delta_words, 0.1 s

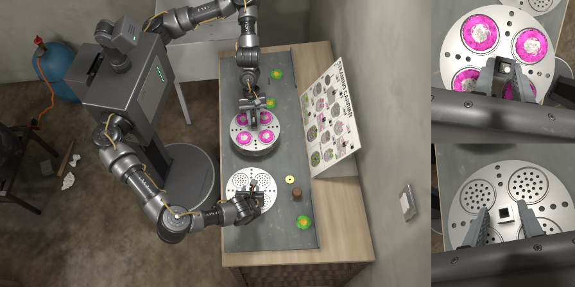R -54 1459 568, 4 71 71, 100 0 -6, 43. L -23 1349 826, 1 89 -45, -100 0 -2, 25. Camera 1506, -12 87 47, 99 14 0

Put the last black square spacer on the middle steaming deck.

R down 15 away 4 tipaway 0 L left 1 down 14 tipaway 0 close 10
